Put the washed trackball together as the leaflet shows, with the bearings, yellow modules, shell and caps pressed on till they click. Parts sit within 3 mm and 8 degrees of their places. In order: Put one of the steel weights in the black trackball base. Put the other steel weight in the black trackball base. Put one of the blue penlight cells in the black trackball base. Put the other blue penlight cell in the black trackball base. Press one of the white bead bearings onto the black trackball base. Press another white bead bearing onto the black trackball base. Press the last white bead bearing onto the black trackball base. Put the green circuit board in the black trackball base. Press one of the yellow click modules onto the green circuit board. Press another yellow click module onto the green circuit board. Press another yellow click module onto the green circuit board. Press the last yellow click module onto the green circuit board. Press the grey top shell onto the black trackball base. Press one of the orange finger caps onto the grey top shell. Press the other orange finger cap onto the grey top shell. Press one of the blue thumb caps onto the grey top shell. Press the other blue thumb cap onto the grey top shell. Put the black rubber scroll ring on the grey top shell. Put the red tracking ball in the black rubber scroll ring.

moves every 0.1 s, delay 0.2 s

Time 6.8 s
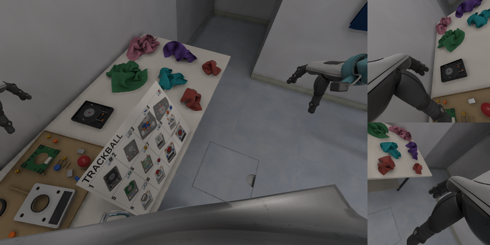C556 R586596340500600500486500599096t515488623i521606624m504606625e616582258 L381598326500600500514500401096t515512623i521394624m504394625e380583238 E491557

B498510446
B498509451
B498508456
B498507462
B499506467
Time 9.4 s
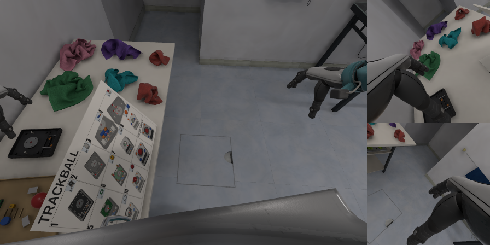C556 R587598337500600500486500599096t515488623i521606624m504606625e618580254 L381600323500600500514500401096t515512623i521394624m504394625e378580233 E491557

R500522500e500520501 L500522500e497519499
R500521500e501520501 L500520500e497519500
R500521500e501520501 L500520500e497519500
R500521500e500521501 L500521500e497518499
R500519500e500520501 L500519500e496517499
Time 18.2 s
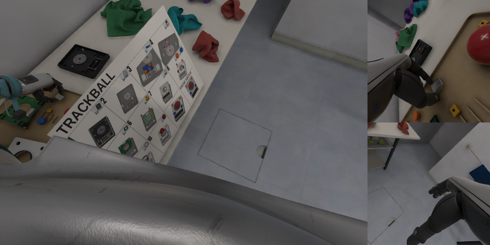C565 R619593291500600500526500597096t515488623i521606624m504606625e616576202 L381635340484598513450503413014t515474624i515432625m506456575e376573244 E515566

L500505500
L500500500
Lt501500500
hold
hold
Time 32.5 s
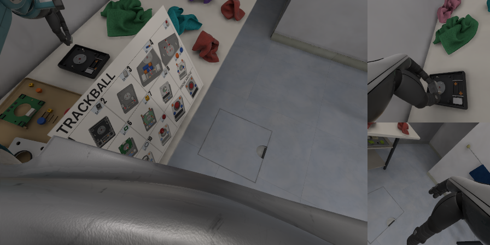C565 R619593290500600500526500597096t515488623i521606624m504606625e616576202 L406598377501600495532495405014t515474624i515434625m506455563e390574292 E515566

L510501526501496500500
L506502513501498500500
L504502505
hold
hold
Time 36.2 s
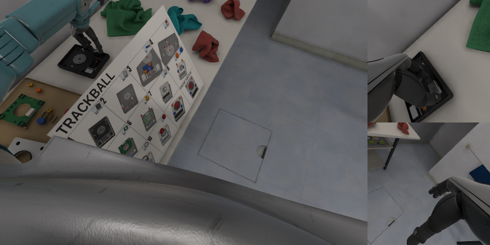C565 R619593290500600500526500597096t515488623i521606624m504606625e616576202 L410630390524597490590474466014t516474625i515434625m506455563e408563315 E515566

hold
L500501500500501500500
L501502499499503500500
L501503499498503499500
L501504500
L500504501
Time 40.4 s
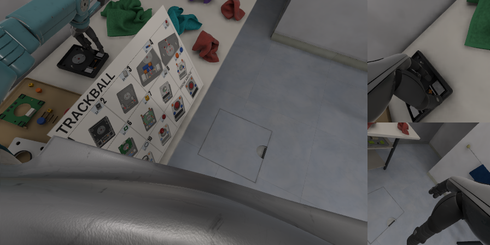C565 R619593290500600500526500597096t515488623i521606624m504606625e616576202 L410629390525596488589473463024t516479624i515425626m506456567e408562315 E515566

Lm500501505
Lt499500500
Lt499504501i499495501
Lt499515501i499483501m500500501
Lt500526500i500475499
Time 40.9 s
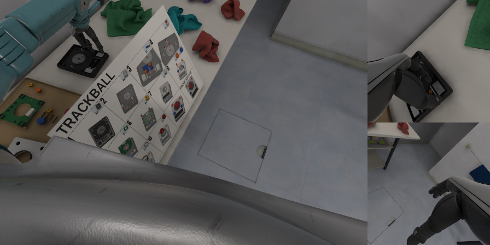C565 R619593290500600500526500597096t515488623i521606624m504606625e616576202 L410629389525596488589473463023t515479625i515426626m506457573e408562315 E515566

Lt501524499i501476498
Lt501520497i501483497
hold
hold
hold
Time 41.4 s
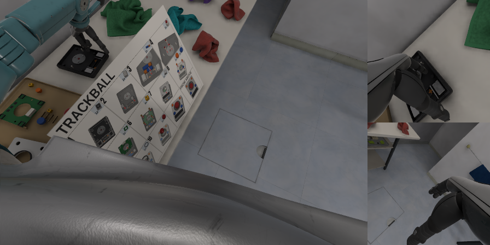C565 R619593290500600500526500597096t515488623i521606624m504606625e616576202 L410629389525596488589473463069t516510624i515395624m506456574e408562315 E515566

L500493500
L500484500
L500474500
L500467500
L500464500
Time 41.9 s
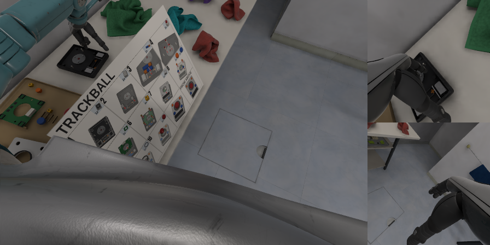C565 R619593290500600500526500597096t515488623i521606624m504606625e616576202 L410623389524596488589473463072t516512623i515395624m506456574e405560314 E515566

L500465500
L500472500
L500480500
L500490500
hold
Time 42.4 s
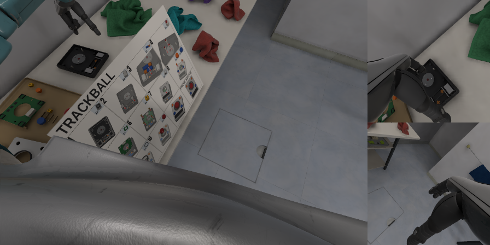C565 R619593290500600500526500597096t515488623i521606624m504606625e616576202 L410607390525596488589473463072t516512623i515395624m506456574e402555315 E515566

hold
hold
L502500499500499500500
L505501498500496500500e500495502
L508504495499492499500e500493503
L510505492498487499500e502492504
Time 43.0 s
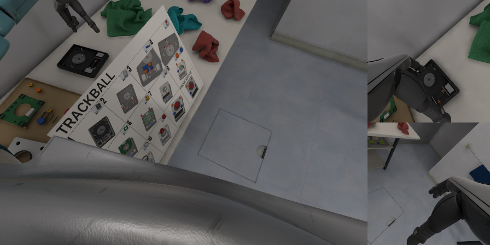C565 R619593290500600500526500597096t515488623i521606624m504606625e616576202 L411606389525596489590473465072t516512623i515395624m506456574e402554315 E515566

L512506489497483500500e504491505
L511506487497479502500e505489506
L508507483497475503500e504488506
L503507480497473505500e503487505
L497505478497471508500e503486505
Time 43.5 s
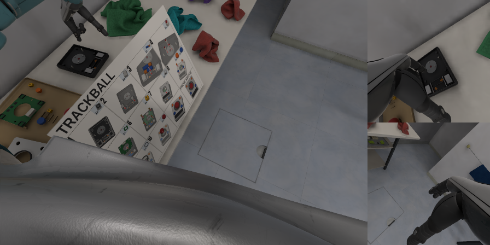C565 R619593290500600500526500597096t515488623i521606624m504606625e616576202 L417610383526596494596474499072t516512623i515395624m506456574e403549317 E515566

L492504477497471510500e503486504
L489502478498473511500e502488503
L487500479498475512500e503489503
L487499481499478511500e502490503
L490498486499483509500e502492501
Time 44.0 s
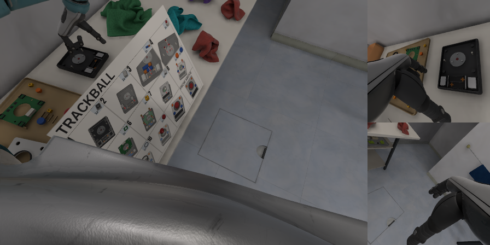C565 R619593290500600500526500597096t515488623i521606624m504606625e616576202 L412612371510600500588492548072t516512623i515395624m506456574e404542319 E515566

L492498490499489506500e501495501
hold
L499500499500499501500
L500500500
hold
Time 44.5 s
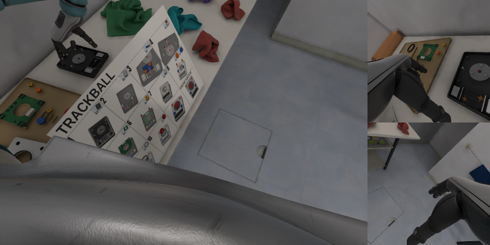C565 R619593290500600500526500597096t515488623i521606624m504606625e616576202 L408611367500600500578500563072t516512623i515395624m506456574e405539319 E515566

hold
L500495500
L500490500
L500488500
L500489500
L500494500
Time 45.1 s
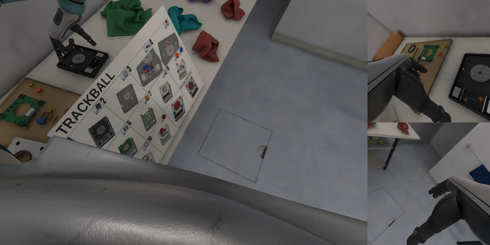C565 R619593290500600500526500597096t515488623i521606624m504606625e616576202 L408608367500600500578500562072t516512623i515395624m506456574e404538319 E515566

L500498500
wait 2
B502499503
B508495513
B517490527
B525485540
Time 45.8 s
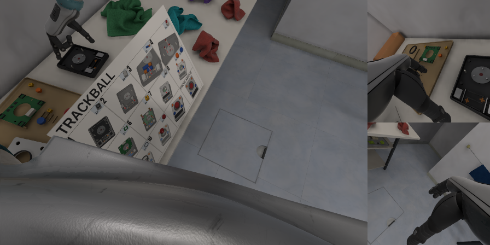C565 R619593291500600500526500597096t515488623i521606624m504606625e617576204 L408606367500600500578500562072t516512623i515395624m506456574e403537319 E515566

B533481551
B539478560
B543477567
B545476570
B545475571
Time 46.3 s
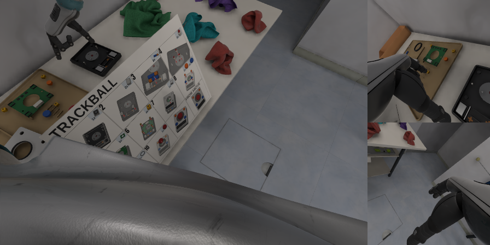C565 R619593291500600500526500597096t515488623i521606624m504606625e618576208 L408606367500600500578500562072t516512623i515395624m506456574e403537318 E515566

B544476569
B541478564
B536480557
B529483547
B522488535
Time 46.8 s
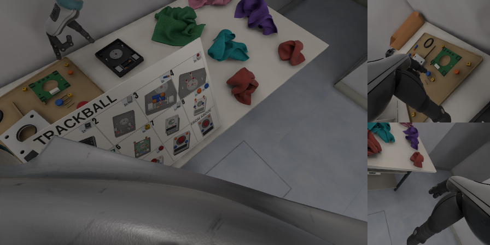C565 R619593290500600500526500597096t515488623i521606624m504606625e618576206 L408606366500600500578500562072t516512623i515395624m506456574e403537318 E515566

B513492522
B505497509
hold
hold
hold
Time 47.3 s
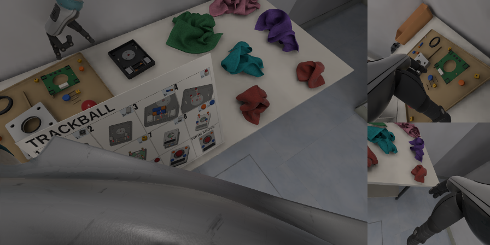C565 R619593290500600500526500597096t515488623i521606624m504606625e615576202 L408606366500600500578500562072t516512623i515395624m506456574e403537319 E515566

hold
hold
hold
E501499
E508490
E518478
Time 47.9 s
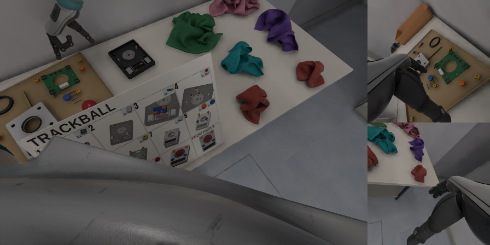C565 R619593290500600500526500597096t515488623i521606624m504606625e616576202 L408606367500600500578500562072t516512623i515395624m506456574e403537319 E515566

E522474
hold
hold
hold
hold
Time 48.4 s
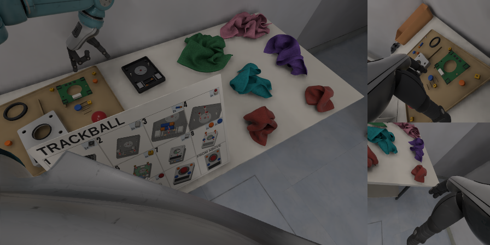C559 R623594279500600500534500594096t515488623i521606624m504606625e612577191 L419607372500600500583500556072t516512623i515395624m506456574e410538325 E520560

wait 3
L498500499
L493500498t500492502i500502501
L482500494500499500500t500487502i500508502
L471500490500498501500t500485500i500512502
L458500486499497501500t500488496i500511500
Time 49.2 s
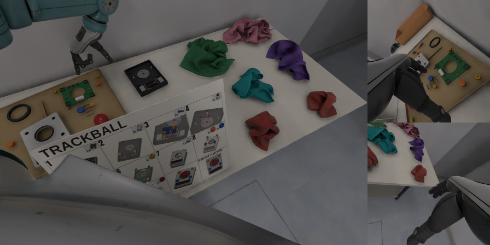C559 R623595278500600500534500594096t515488623i521606624m504606625e612577190 L418607371500600500583500555067t516508624i515396624m506456574e408538324 E520560

L449500482499497501500t499490491
L445500478499497501500t500488483i500502497
L444500475499497501500t500491486i499505490
L444500472499497501500t501489491i501511483
L445501469499497501500t501490497i501510484
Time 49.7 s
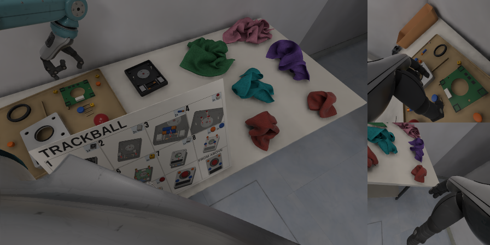C559 R623595278500600500534500594096t515488623i521606624m504606625e612577190 L393607362498600499580502560038t516487612i515411625m506456574e391538312 E520560

L447502465499496501500t500494499i501509491
L449504462499496501500t500497499i501510497
L450511459499497501500t500500499i501505500
L451519456499497501500i500505500
L452528453499496501500i500503500
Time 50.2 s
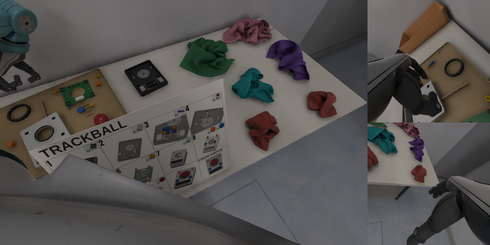C559 R623595278500600500534500594096t515488623i521606624m504606625e612577190 L364609344497600497576504564019t516477606i517429608m506456574e375538292 E520560

L453535452499497502500t500497501
Re500500501 L457538453500497502500t500500501e492503478
L462537457500497501500t500497500i500503499m500500499
L472533468t500499500i500501500m500500501
L481527478500499501500t500498499i500502499m500500499
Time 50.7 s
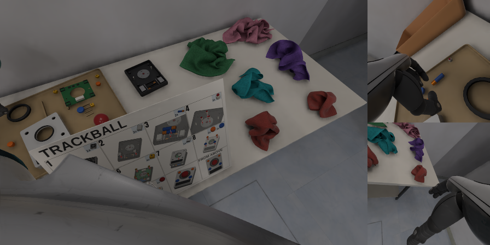C559 R623595278500600500534500594096t515488623i521606624m504606625e612578190 L339626319495600496572506569016t517476607i517432608m506456574e370539280 E520560

L491518490t501499500i500499501m500500501
L497509496
L500503499
Li500499500
hold
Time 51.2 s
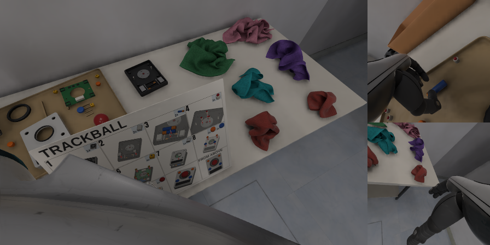C559 R623595278500600500534500594096t515488623i521606624m504606625e612578190 L332636311495600496571507570014t518473606i517433608m506457574e371540282 E520560

L500500501
hold
hold
L501502501499499500500
L501504503
L501505503
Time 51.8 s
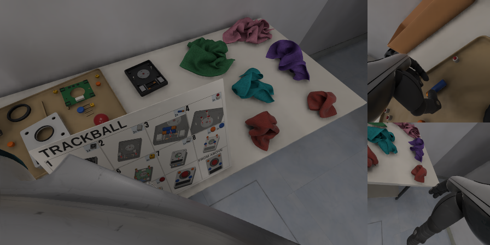C559 R623595278500600500534500594096t515488623i521606624m504606625e612578190 L332637311495600495571507570014t518473606i517432608m506457574e371540283 E520560

L500506501
L500507500
L500507500
L500504500
hold
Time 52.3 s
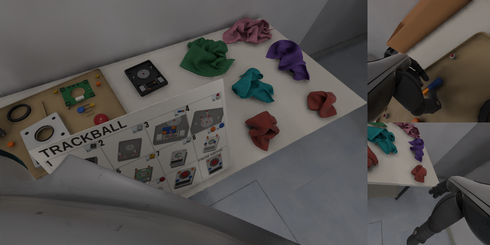C559 R623595278500600500534500594096t515488623i521606624m504606625e612578190 L333640312495600495571507570014t518473606i517432608m506457574e373541287 E520560

hold
Lt500495500i500505500
hold
Li501505500
Li501505500
Lt500499500i501505500
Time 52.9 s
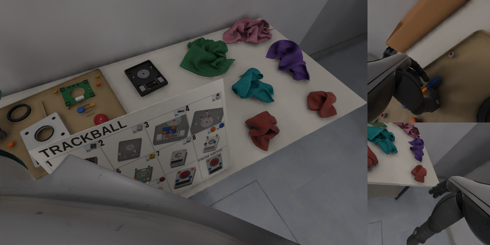C559 R623595278500600500534500594096t515488623i521606624m504606625e612578190 L333641312495600495571507571008t518469606i518436608m506457574e373541287 E520560

Lt500499500i500505500
Lt500497500i500505500
Lt500497500i500505500
Lt500501499i500501499
L500501500t500498498i501504497m500500499
